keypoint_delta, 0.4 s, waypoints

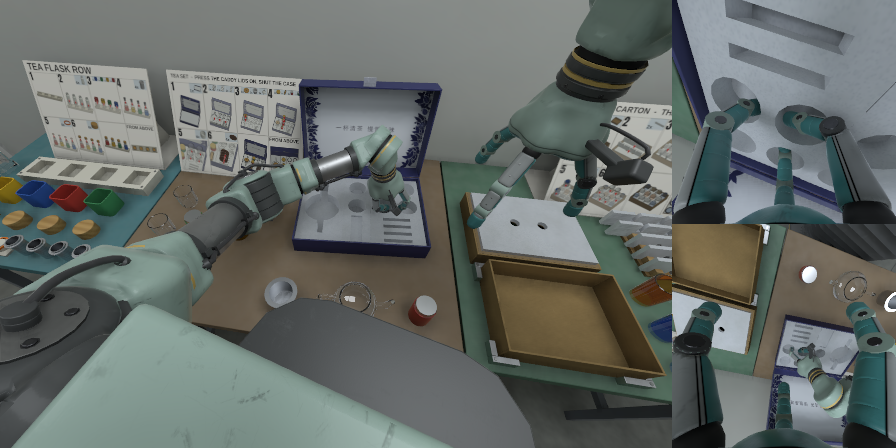R 252 278 270, 0 100 0, -93 0 37, 142, tips 0 -82 147, 71 41 147, -71 41 147. L 150 576 508, 24 95 17, -72 30 -63, 32, tips 0 7 144, 28 -15 150, -29 -15 149. Base. Head 22 52. Camera 608, 0 80 61, 100 0 0

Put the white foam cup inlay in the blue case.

R500500500500500500500500500 L500501498493502497502498506t500492498i507495500m493495500 B500500500 E501500
